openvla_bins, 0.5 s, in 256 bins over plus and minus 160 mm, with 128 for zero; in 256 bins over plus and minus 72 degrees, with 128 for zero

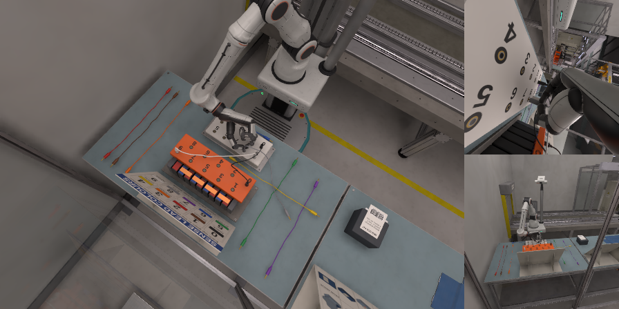R 59 -21 1111, 21 97 12, 96 -23 18, 0, tips 24 54 155, 26 76 157, 9 62 95, -14 58 84, -30 58 76. Base. Camera 1113, 5 -35 -94

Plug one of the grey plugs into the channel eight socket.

128 130 135 128 128 128 0 129 132 126 130 124 126 128 129 125 127 130 125 128 129 126 128 128 128
